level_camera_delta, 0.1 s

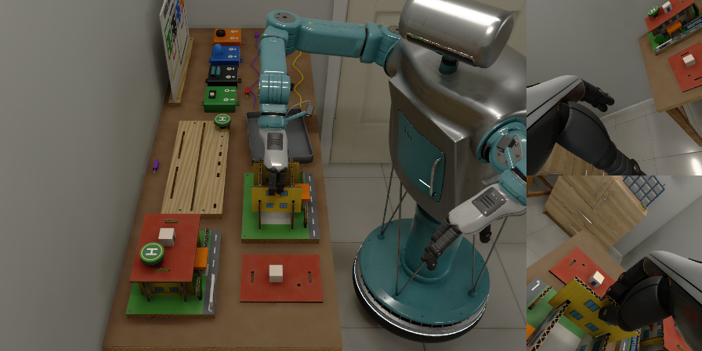R 26 832 812, -3 100 -8, -3 -8 -100, 1, tips 16 38 124, 22 54 125, 4 55 125. L 327 688 525, 0 100 0, 92 0 39, 96, tips 15 12 123, 21 -106 124, 4 -106 125. Base. Camera 981, 0 70 71, 100 1 0

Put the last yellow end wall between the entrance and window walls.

R500500500500500500499t502516494i499489495m500495497 L500500500 B500500500
